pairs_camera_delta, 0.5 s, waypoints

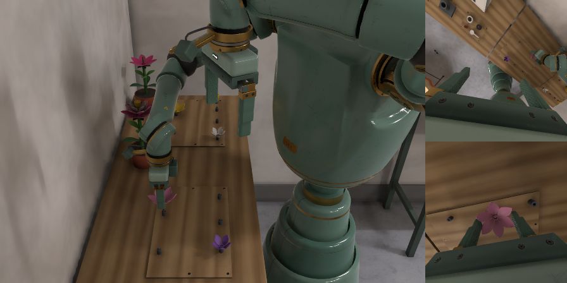R -139 149 1171, -1 83 56, -2 -56 83, 65. L 25 -51 732, -1 83 56, -44 -51 74, 110. Base. Camera 858, 1 -83 -56

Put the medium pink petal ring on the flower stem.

R: position x=+28 y=-161 z=+93 rotation rx=+0.9 ry=+20.6 rz=+13.7 grip=-7
